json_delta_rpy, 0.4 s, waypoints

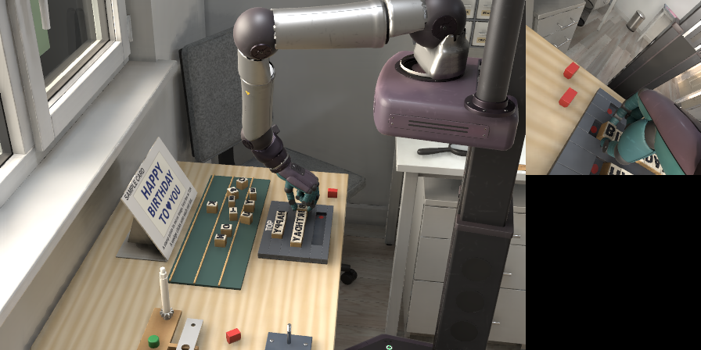R 332 -61 30, 0 0 -100, -99 -15 0, 11, tips 16 29 124, 15 65 125, 7 45 63, -10 42 56, -22 42 51. Base. Camera 11 1352 986, 25 -82 -51, -96 -29 0

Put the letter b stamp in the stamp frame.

{"arm": {"position": {"x": -0.6, "y": 3.0, "z": -4.5}, "grip": 0.00, "thumb": {"thumb_x": 0.0, "thumb_y": 13.0, "thumb_z": -4.0}, "index": {"index_x": 1.8, "index_y": -12.4, "index_z": -3.5}, "middle": {"middle_x": 0.0, "middle_y": -0.5, "middle_z": 0.6}, "ring": {"ring_x": -0.2, "ring_y": -0.5, "ring_z": 0.6}, "little": {"little_x": 0.3, "little_y": 0.0, "little_z": -0.1}}, "base": {"forward": -0.1, "left": 0.2, "turn_left": 0.0}}
